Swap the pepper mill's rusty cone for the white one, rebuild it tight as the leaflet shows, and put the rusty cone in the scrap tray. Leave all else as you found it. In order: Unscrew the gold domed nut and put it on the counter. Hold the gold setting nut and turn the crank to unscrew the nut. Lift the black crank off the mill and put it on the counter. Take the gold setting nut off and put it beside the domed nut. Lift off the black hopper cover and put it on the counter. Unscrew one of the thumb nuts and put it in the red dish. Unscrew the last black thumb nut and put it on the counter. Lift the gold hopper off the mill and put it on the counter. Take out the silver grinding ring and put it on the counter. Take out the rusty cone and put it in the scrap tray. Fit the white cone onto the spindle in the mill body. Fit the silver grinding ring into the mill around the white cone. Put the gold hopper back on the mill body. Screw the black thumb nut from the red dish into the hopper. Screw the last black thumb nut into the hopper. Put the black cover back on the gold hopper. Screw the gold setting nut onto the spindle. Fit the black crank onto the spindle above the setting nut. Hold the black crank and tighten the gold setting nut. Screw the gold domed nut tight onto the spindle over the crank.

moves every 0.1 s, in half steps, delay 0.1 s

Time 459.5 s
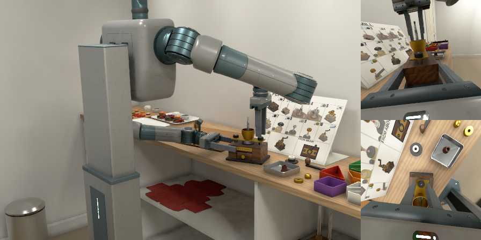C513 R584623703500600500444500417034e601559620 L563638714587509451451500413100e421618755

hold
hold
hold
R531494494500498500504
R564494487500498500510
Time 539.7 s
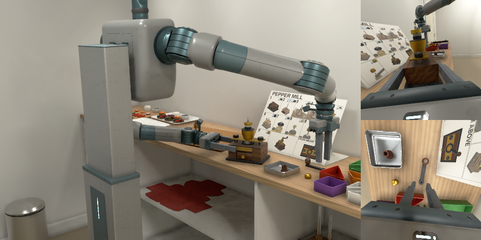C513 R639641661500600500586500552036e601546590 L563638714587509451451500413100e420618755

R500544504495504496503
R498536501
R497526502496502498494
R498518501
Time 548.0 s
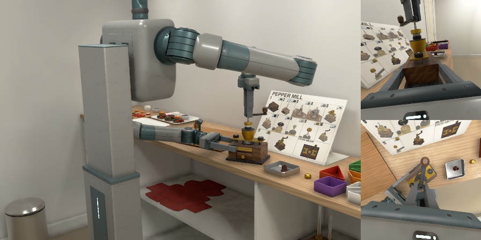C513 R571603710500600500523500403021e604545632 L563638714587509451451500413100e421618755

R497506499
R499506498
R499506498
R497508499
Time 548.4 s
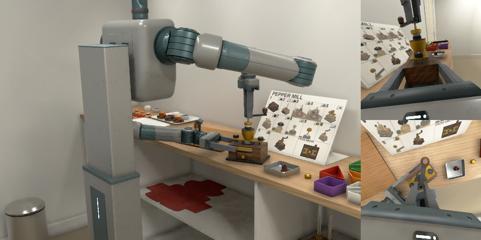C513 R571604710500600500523500403021e604545632 L563638714587509451451500413100e421618755

R497508499
R497508499
hold
hold
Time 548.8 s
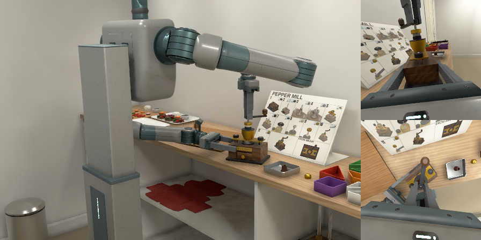C513 R571605710500600500523500403021e604546632 L563638714587509451451500413100e421618755

hold
hold
hold
hold
R499500498
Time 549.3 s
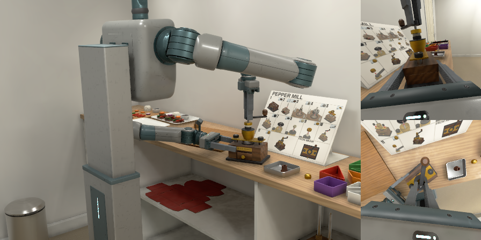C513 R571606710500600500523500403021e604546632 L563638714587509451451500413100e421618755

hold
R502502499
R500502500
hold
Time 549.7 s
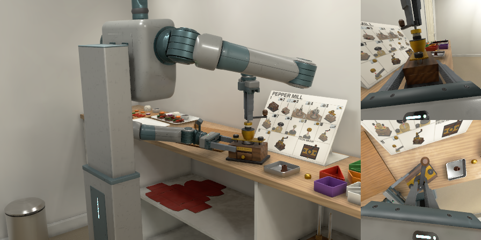C513 R571606710500600500523500403021e604547632 L563638714587509451451500413100e421618755

R498502501
R497502499
R497502499
R497502499
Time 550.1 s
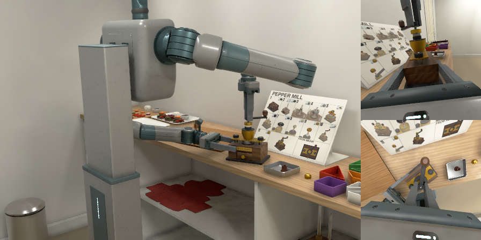C513 R571607710500600500523500403021e604547632 L563638714587509451451500413100e421618755

hold
hold
hold
hold
R497500499
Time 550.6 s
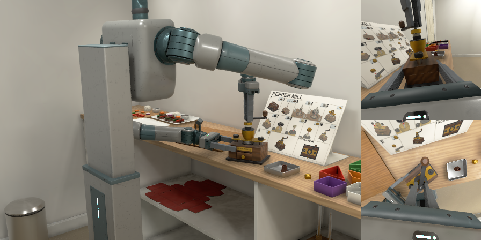C513 R571607710500600500523500403021e604547632 L563638714587509451451500413100e421618755

R497502499
R497504499
hold
R499504498
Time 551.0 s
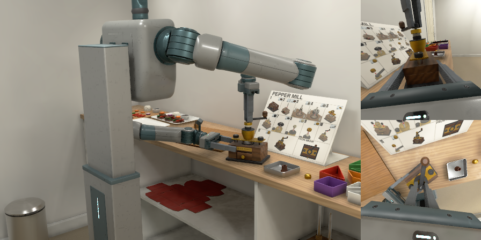C513 R571608710500600500523500403021e604547632 L563638714587509451451500413100e421618755

hold
R499504498
hold
hold
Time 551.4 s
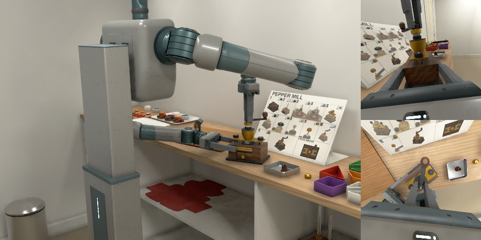C513 R571609710500600500523500403021e604548631 L563638714587509451451500413100e421618755

hold
R499500498500490500500
R499500498500482500500
R499500498500474500500
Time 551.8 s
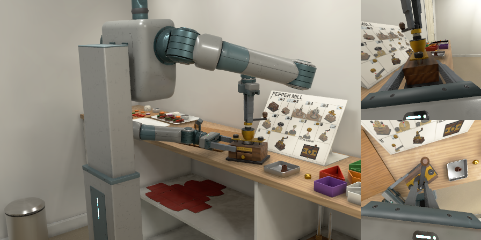C513 R571609710500600500525500403021e604548631 L563638714587509451451500413100e421618755

R499498498500472500500
R499498498499470498500
R497498499499470498500
R497498499500468500500
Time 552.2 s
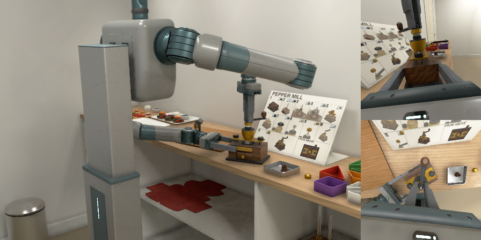C513 R571609710500600500539500408021e604547631 L563638714587509451451500413100e421618755

R497498499500470500500
R497498499500478500500
hold
hold
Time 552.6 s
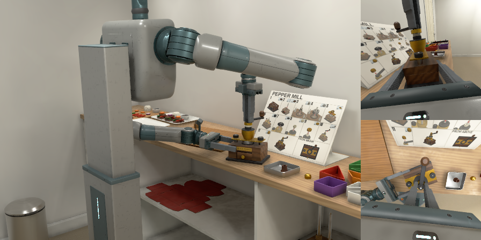C513 R571609710500600500552500415021e604547631 L563638714587509451451500413100e421618755

hold
hold
R499500498500500500523
hold
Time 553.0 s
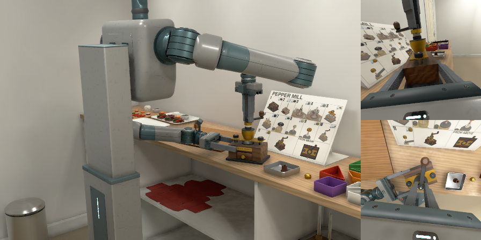C513 R571608710500600500554500416021e604547632 L563638714587509451451500413100e420618755

hold
hold
hold
hold
L500498500500498500514
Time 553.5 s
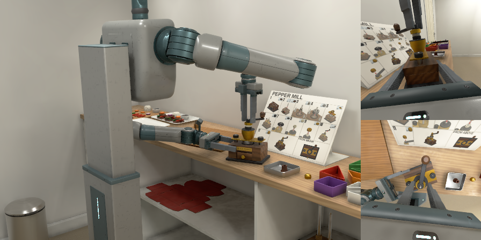C513 R571609710500600500553500416044e604547631 L563638714587509451451500413100e421618755

L500498500500498500506
hold
hold
hold
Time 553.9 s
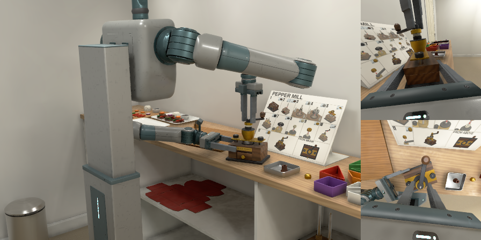C513 R571609710500600500553500415044e604547632 L563638714587509452452500412106e421618755

hold
L492496502
L480490509
L469484515
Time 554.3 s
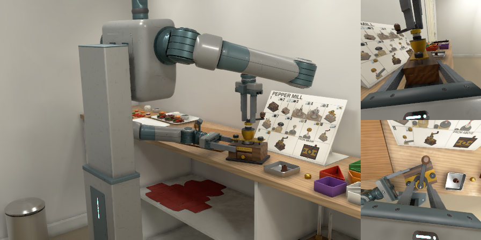C513 R571609710500600500553500416044e604547632 L563638714587509452452500412106e420618755

L462478519
L461460517502502499492
L467430512499506498500
L474404508499508498486
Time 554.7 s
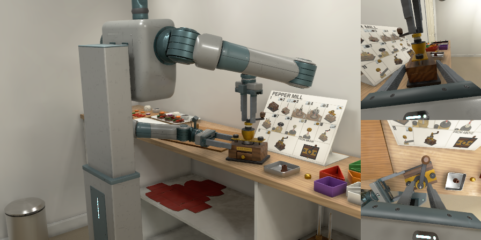C513 R571609710500600500553500415044e604547631 L558635717587509452452500412104e415616759

L480378505498512497500
L493374511496516493490
L518384520495522491490
L546400525494526490500
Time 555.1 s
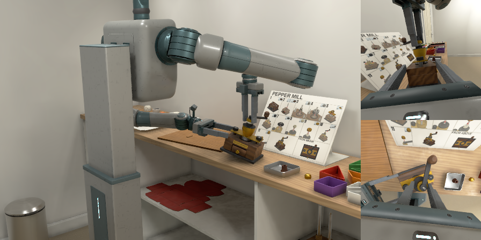C513 R572609709500600499553499415045e604546631 L555623719585511448448500415100e415607775

L573410528492528486500
R487502505 L589424528491524484500
L597430533490522483470
L576466528492522491472
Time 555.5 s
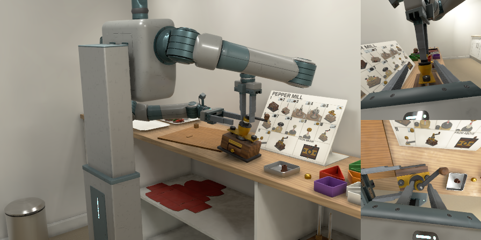C513 R570608711500600501553501416046e604546632 L563610724575507434434500425089e428604780

L566470515494520494500
L560478501498518497494
L556484494498516497500
L555488492499516498495
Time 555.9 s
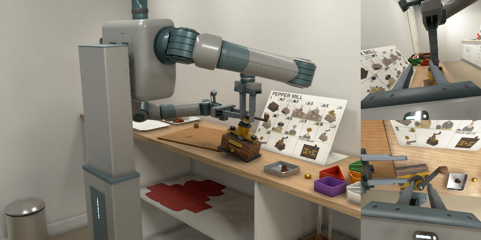C513 R570608711499600501554502416045e604547632 L575605727566502425425500434055e444604778

L555488492499516498500
L546488492499512498500
L530492492
hold
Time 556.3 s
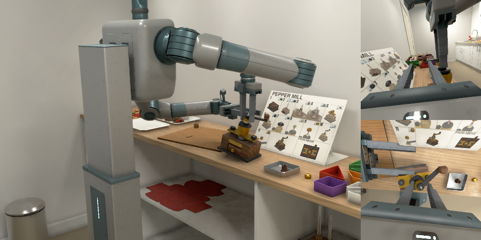C513 R570608711499600501554502416045e604547632 L583604726560500420420500440050e457602776

hold
L501498497
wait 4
L502498495
L503500494
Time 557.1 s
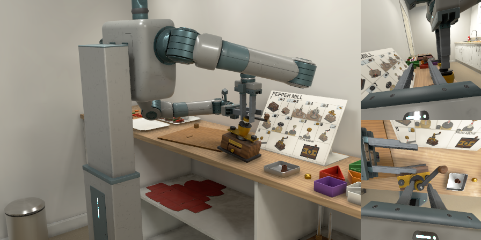C513 R570608711499600501554502416045e604547632 L584604726559500419419500441050e459602775

hold
hold
hold
hold
L485498513503500501507
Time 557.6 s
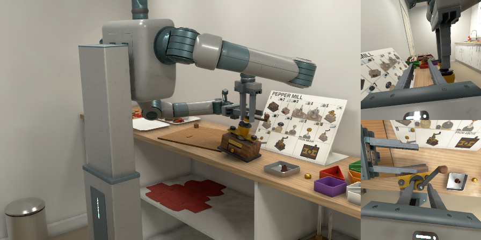C513 R570608711499600501554502416045e604547632 L585604726559500419419500441050e460602775

L468500532505498504513
L453502547506496506500e451484539
L445500554506494506520
L444500555506494506500
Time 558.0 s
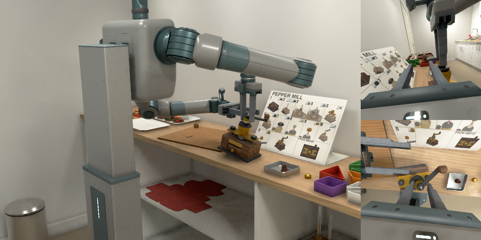C513 R570608711499600501554502416045e604547632 L580604731560503420420500440069e455601778

L442502551507494505515
L442508535508494507500
L441516517509492508514
L439522502510492510500
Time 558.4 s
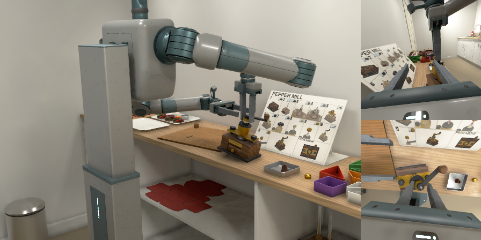C513 R570608711499600501554502416045e604547632 L572605739563507422422500437085e445598784

L440526495510490510515
L440526492513490511500
L440526492513490511514
L440526492513490511500
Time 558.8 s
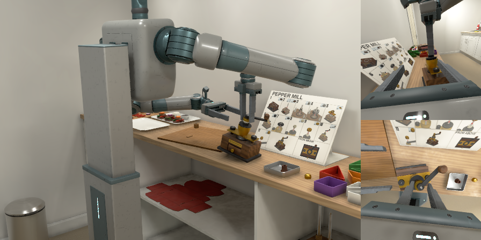C513 R570608711499600501554502416045e604547631 L561609739566516427426500433127e433597788

L442528491513490511500
L451536486510492510500
L463542479509492508500
L471548473508494507500
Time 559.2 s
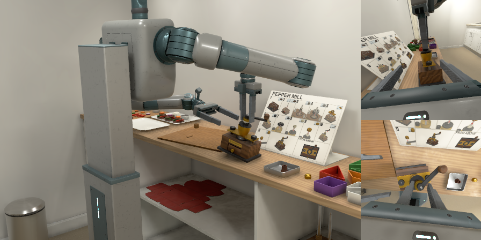C513 R570608711499600501554502416045e604547631 L553614738569525432430500429128e422593792

L476552470508494507500
L478552469508494507500
L479548471508494507500e486500499
L483536478e491498500
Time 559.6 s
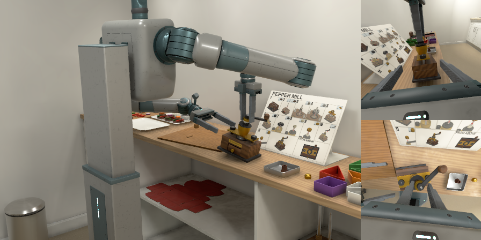C513 R570608711499600501554502416045e604547631 L549623735571530436433501426128e418593791

hold
hold
hold
hold
